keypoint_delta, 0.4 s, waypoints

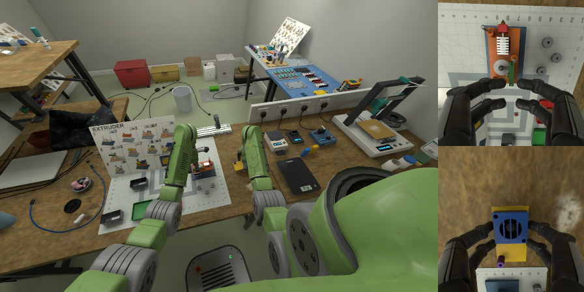R 147 746 470, 0 100 0, 22 0 -97, 54, tips 18 -35 146, 18 35 146, -18 35 146, -18 -35 146. L -136 690 420, -1 100 0, 22 0 -97, 15, tips 18 16 131, 18 -15 131, -18 -15 130, -18 15 130. Base. Camera 789, 0 78 63, 100 0 0

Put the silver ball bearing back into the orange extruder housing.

R500500500504500485497500515t500507499i500490498m500490498r500510498 L491466499495499504505499497t500500500i500500500m500501500r500500500 B500500500
